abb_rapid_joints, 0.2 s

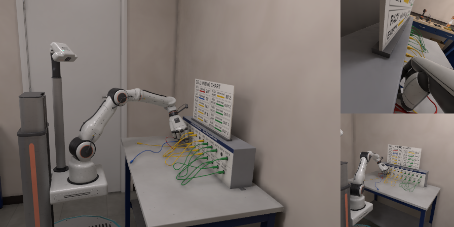R joints -19 32 73 -65 95 105, 736 75 49, 32 3 -95, -17 -98 -9, 0, tips 22 53 155, 26 78 158, 9 64 89, -14 62 79, -32 60 72. Torso joints 283. Base. Camera 16 -1390 573, 37 91 -20, 93 -37 4
MoveAbsJ [-18.6,32.4,72.8,-65.0,95.2,104.8], vmax, fine, tool0;
g_MoveTo 0.0;
Set_thumb [22.3,53.4,154.9];
Set_index [25.9,77.8,157.9];
Set_middle [9.0,64.2,88.6];
Set_ring [-14.3,61.9,79.1];
Set_little [-31.7,59.9,71.8];
Set_torso [283.5];
Set_base [0.0,0.0,0.0];

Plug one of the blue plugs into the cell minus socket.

MoveAbsJ [-18.6,32.8,72.1,-65.2,95.3,104.4], vmax, fine, tool0;
Set_thumb [27.7,75.6,142.4];
Set_index [31.0,55.3,143.6];
Set_middle [9.4,63.9,88.2];
Set_ring [-14.3,60.9,79.1];
Set_little [-31.1,59.8,72.0];
Set_base [0.2,0.0,0.0];
